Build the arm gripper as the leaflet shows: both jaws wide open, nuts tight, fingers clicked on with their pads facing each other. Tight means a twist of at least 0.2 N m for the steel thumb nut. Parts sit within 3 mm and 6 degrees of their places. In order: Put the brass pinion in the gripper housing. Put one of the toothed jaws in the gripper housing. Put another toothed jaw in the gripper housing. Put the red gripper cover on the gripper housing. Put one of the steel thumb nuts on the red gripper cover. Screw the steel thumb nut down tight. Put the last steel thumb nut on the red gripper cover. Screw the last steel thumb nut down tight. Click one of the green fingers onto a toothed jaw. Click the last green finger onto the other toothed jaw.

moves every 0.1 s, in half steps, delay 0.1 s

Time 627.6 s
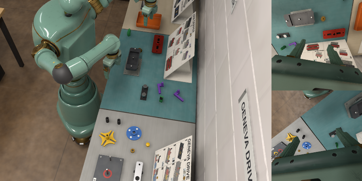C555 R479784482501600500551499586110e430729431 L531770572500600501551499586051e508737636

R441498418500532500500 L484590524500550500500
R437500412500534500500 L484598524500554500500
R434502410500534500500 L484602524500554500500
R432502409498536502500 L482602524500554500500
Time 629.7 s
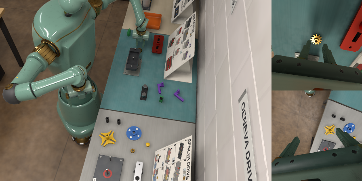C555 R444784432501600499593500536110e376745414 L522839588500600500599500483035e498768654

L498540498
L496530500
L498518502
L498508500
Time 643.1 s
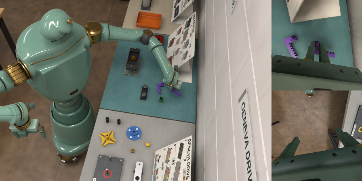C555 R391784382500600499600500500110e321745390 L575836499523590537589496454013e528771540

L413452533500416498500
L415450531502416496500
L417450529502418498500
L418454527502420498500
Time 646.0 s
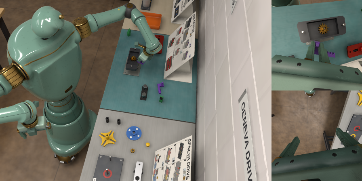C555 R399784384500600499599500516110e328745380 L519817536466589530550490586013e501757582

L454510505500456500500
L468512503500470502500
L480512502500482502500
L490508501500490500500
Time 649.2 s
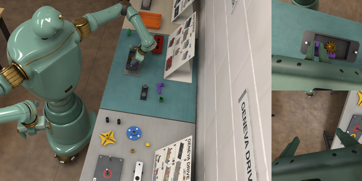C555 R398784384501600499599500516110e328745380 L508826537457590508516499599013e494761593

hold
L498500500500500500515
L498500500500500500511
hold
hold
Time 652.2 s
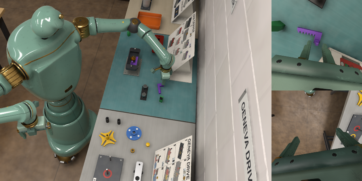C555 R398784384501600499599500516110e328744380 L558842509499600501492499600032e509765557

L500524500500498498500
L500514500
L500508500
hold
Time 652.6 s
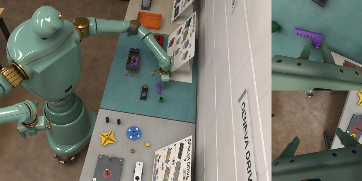C555 R398784384501600499599500516110e328744380 L559847509500600501491499600032e509768556

hold
L498500500500500500468
hold
hold
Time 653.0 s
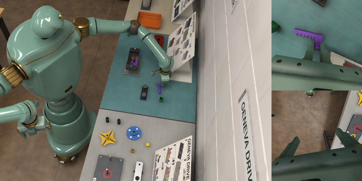C555 R398784384501600499599500516110e328744380 L559847509500600501491499600013e509769556

hold
L500498502
L500488502
L497476506
L486460516500504500500
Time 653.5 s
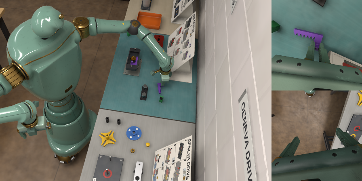C555 R399784384500600499599500516110e328744380 L559846509500600501491499600013e509768557

L473448531498506500500
L459440549498506500500
L448440560498506500500
L441442568496508502500
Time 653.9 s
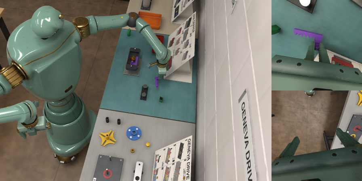C555 R399784384500600499599500516110e328744380 L552835516501600500495500600013e507763568

L437446571496510502500
L435450571496510502500
L433452571496510502500
L433456571496510502500
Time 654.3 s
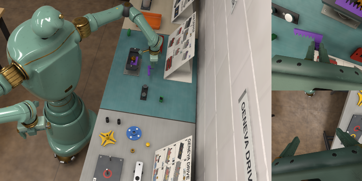C555 R398784384501600499599500516110e328744380 L539824531501600496501504600013e498761588

L433460573498510502500
L433464575498510502500e425520570
L434472577496510502500e418530565
L432484577496510502500e412534561
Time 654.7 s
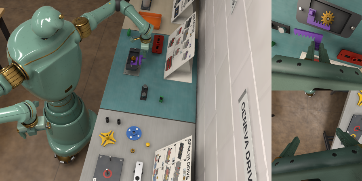C555 R398784384500600499599500516110e328745380 L526816546501600494509506599013e483763605

L433498573498510502500e415530551
L446518558498508502500e429524536
L464532540e450520521
L482532522500502502500e471516511
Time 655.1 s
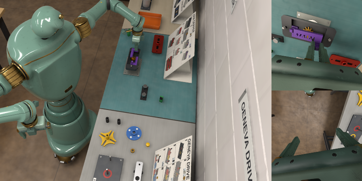C555 R398784384501600499599500516110e328745380 L513818559500600492515508599013e466770615

L493524509
L496512502
hold
hold
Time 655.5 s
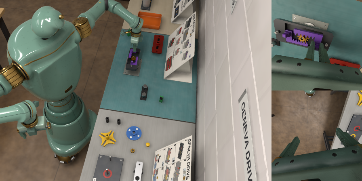C555 R398784384501600499599500516110e328745380 L512822561499600492515508599013e462772617

L500500500
hold
L500504500502500500500
L500508500
L500510500
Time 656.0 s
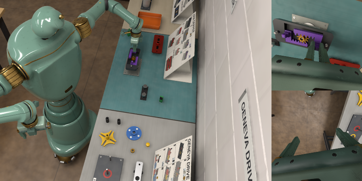C555 R398784384501600499599500516110e328745380 L512823561499600493515507599013e462772617

L500508500
L498506500
L496506500
hold
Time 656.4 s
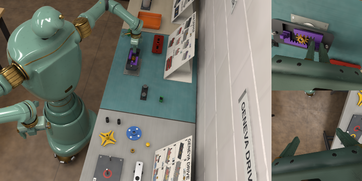C555 R398784384501600499599500516110e328745380 L512825561499600493515507599013e462772617

L498502500
L498504500502500500500
L498504500504500500500
L500504500506500499500
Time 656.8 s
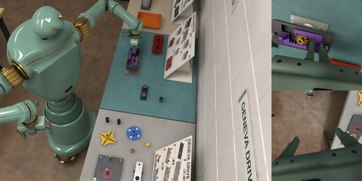C555 R398784384501600499599500516110e328745380 L511826561499600494515506599013e462772617

L500504500506500499500
L500504500508500499500
L500504500508500499500
L500504500508500499500
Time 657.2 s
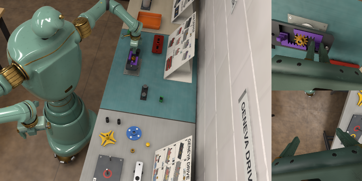C555 R398784384501600499599500516110e328745380 L512827561500600499515501599013e464771616

L498506500
hold
hold
hold
L500502500500500500514
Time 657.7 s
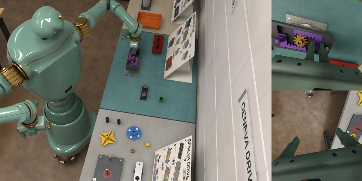C555 R398784384501600499599500516110e328745380 L511828561500600501515499599013e465770616

L500502500500500500511
hold
hold
L500490500
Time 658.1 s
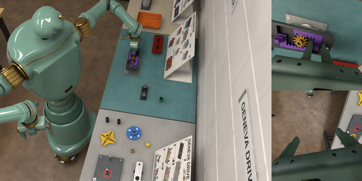C555 R398784384501600499599500516110e328745380 L511828561500600501515499599024e465770616

L500474502
L507454507
L518436516e502496500
L538442534e506500497
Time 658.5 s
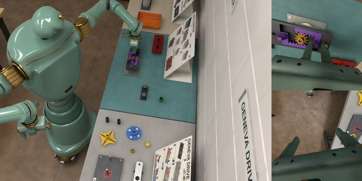C555 R398784384501600499599500516110e328745380 L512823561500600501515499599024e465769616

L560470556e506502497
L574502571500500500525e511504493
L578518574e513504493
L578524576e523502488
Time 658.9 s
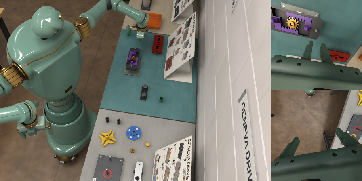C555 R398784384501600499599500516110e328745380 L523816572500600501515499599035e466769615

L578528576e527498485
L580532576e534496480
L578534574e542490476
L574538571502502498500e545484471
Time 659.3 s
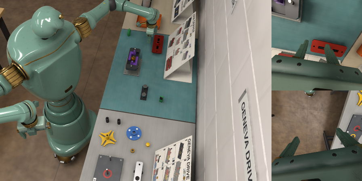C555 R398784384501600499599500516110e328745380 L539822587499600500515500599049e472769612

L571546565e554482462
L558546552
L538538534
L520526518
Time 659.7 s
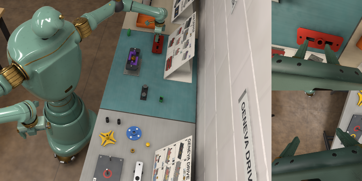C555 R398784384501600499599500516110e328745380 L553831600499600500516500599049e483765605

L507512507
hold
L500500502
hold
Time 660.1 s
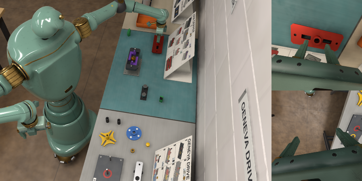C555 R398784384501600499599500516110e328745380 L556834602500600501516499599049e485765602

hold
L500514500
L500530500
L500542500
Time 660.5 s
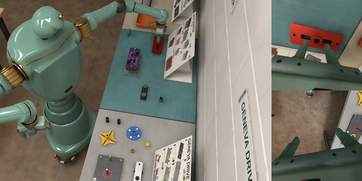C555 R398784384501600499599500516110e328745380 L556836602500600501516499599049e486765602

L500542500498498500500
L500532500
L500520502500500500500
hold
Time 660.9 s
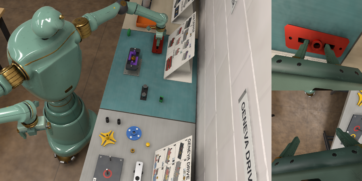C555 R399784384501600499599500516110e328745380 L556844602500600500515500599049e488765600

L500502500
hold
L500500500500500500460
L500498500500500500460
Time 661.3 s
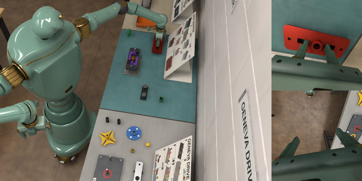C555 R398784384501600499599500516110e328745380 L556845602500600501515499599048e489765599

L498498500500500500465
hold
L500492500
L500482500
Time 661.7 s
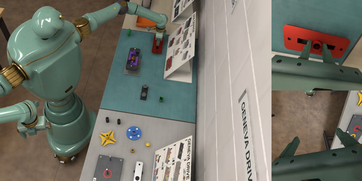C555 R399784384500600499599500516110e328745380 L556845602500600501515499599031e489765599

L497464494
L491446487
L477430472
L459428456
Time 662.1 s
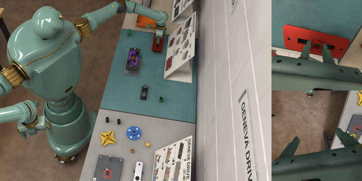C555 R399784384500600499599500516110e328745380 L555837601500600501515499599031e486765602

L446432441
L439440434
L438450430
L436458426
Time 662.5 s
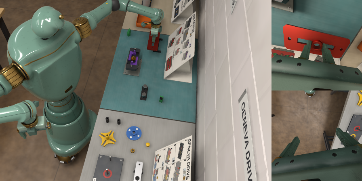C555 R398784384500600499599500516110e328745380 L544823589501600501515499599031e476767610

L433462420
L429470419
L427476419
L429480419
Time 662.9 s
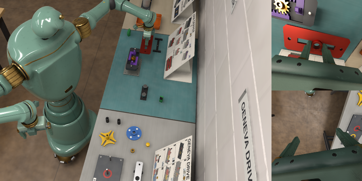C555 R398784384500600499599500516110e328745380 L531817572501600501515499599031e471767613

L429486421
L427494421e510500497
L434500428
L448506443
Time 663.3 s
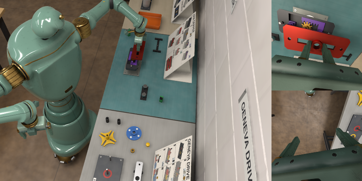C555 R398784384500600499599500516110e329745380 L516815556501600501515499599031e471765613

L464512460
L477516476
L489512487
hold
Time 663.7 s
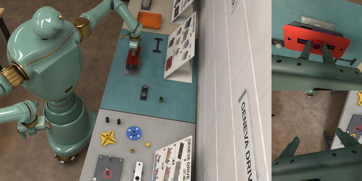C555 R399784384500600499599500516110e328745380 L510817549500600501515499599031e474765611

hold
hold
L498502500
L500506502
L500508502
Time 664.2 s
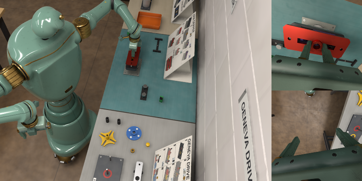C555 R398784384501600499599500516110e328745380 L510818549500600501515499599031e474765611

L498508502
L498508500
L498508500
L500506500
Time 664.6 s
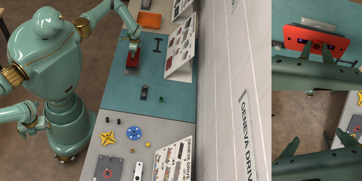C555 R398784384501600499599500516110e328745380 L510821549500600501515499599031e474765611

L500506500
L500504500
L500504500
L500506500
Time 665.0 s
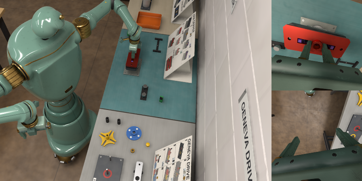C555 R398784384501600499599500516110e328745380 L510822549500600501515499599031e474765611

L500506500
L498510500
L498514500
L498516502
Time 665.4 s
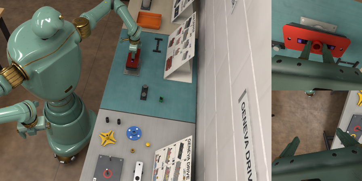C555 R398784384501600499599500516110e328745380 L510823549500600500515499599031e474765611

L500498502
L498498502
hold
hold
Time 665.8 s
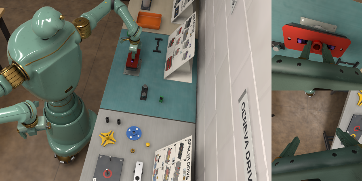C555 R399784384500600499599500516110e328745380 L510823549499600501515499599031e474765611

hold
hold
L498498500500500496500
L498496500499500486500
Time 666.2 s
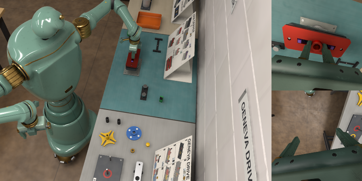C555 R399784384500600499599500516110e328745380 L510823549500600501515499599031e474765611

L498496498498500482500
L498498498
L498502500
L498504500
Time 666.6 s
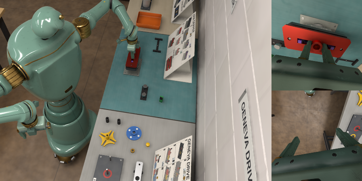C555 R398784384501600499599500516110e328745380 L510823549509600500515499599031e471765613

L498504500
L500506500
L500508500
L500510500
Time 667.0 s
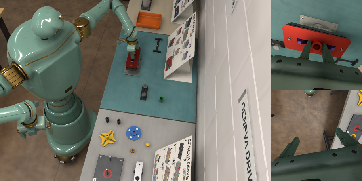C555 R398784384501600499599500516110e328745380 L510824549509600501515498599032e471765613

L498508502
L498502502
hold
hold
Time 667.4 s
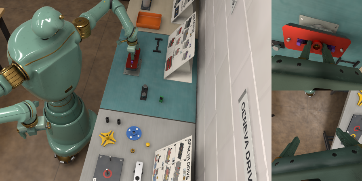C555 R398784384501600499599500516110e328745380 L510826549509600499515499599032e471765613

L498502500500498500514
L498502500500498500510
L500500500
L500488500
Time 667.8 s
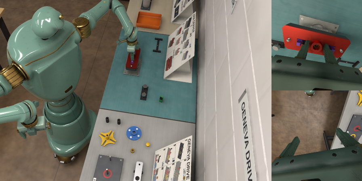C555 R398784384501600499599500516110e328745380 L509826549509600500515499599042e471765613

L502470498
L507458475500496500500
L514458442500490502500
L521474415502484504500
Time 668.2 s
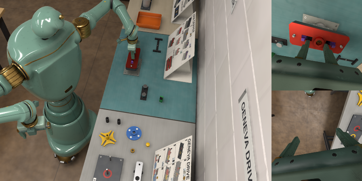C555 R398784384501600499599500516110e328745380 L510820546509600500512499599042e473764612

L528494401502482504504
L527510395500480504500
L525518395498480504500e579490407
L525524395498480504500e568492404
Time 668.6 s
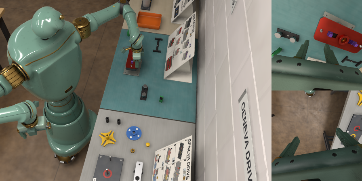C555 R399784384500600499599500516110e329745380 L516819525505600502499498600046e491763596

L529526396498482504500
L526534399498482504500
L526536401498480502500
L524536405496482502500
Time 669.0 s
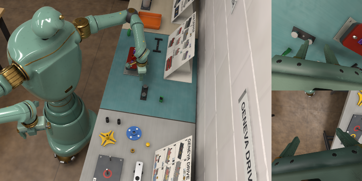C555 R399784384500600499599500516110e328745380 L522825503501600502485498599046e504762575

L525538407496484502500
L521534427498486500500
L515528454
L510516481498496498500
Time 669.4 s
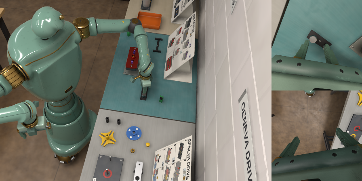C555 R399784384500600499599500516110e328745380 L526832486499600502474498597046e510765556

L504506496
hold
L500500500
hold
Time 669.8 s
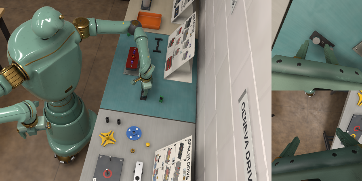C555 R398784384501600499599500516110e328745380 L527834484499600501473499596046e510766553

L500512502
L500526500
L502538500
L502540500
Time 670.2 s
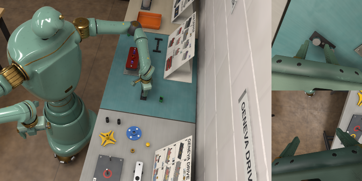C555 R398784384501600499599500516110e328745380 L527838484499600501474499596046e510767553

L502532500498500498500
L500522500
hold
L500504500
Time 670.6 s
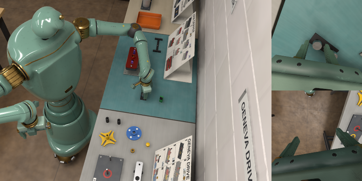C555 R398784384501600499599500516110e328745380 L528844484500600500474500596046e510771552

L500500500
L500500500500500500460
L500498502500500500460
L498498500500500500474
